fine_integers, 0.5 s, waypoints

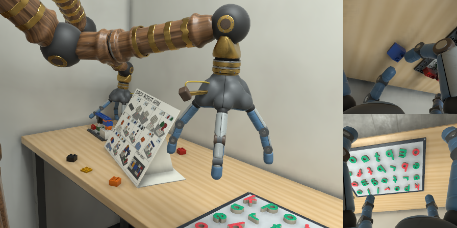R 630 26 269, 0 0 -100, 0 100 0, 195, tips 0 -110 179, 109 0 179, 0 109 179, -109 0 179. L 79 957 37, -11 -7 -99, 56 -83 0, 32, tips 0 26 163, 146 0 157, 0 -26 163, -146 0 158. Base. Camera 635 -711 540, -16 96 -25, 98 17 5
63011,2617,26886,-11,31372,18,19540,0,-10961,17892,10938,2,17899,0,10941,17898,-10940,1,17898,7866,95713,3689,29626,8973,-1905,3195,0,2560,16264,14586,11,15736,26,-2596,16309,-14566,1,15795,0,0,0

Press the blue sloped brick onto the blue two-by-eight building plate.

63056,2611,26861,-12,31380,23,19540,0,-10955,17894,10935,2,17900,0,10935,17900,-10935,1,17900,7915,95836,1920,29661,8977,-1932,3277,0,2620,16335,14590,11,15731,26,-2623,16326,-14485,1,15806,5,-8,-1
